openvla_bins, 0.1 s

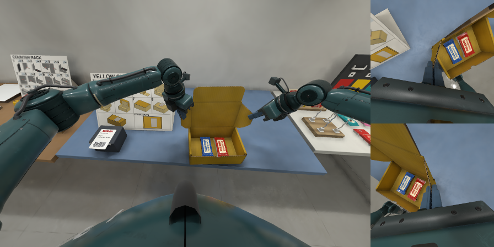R 281 -31 555, -36 26 89, 78 -44 45, 2. L -10 -33 556, 18 56 81, 75 46 -48, 2. Base. Head 0 45. Camera 561, 0 -71 -71

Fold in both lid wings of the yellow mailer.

125 129 127 127 138 138 0 131 129 127 127 118 119 0 128 128 128 128 128
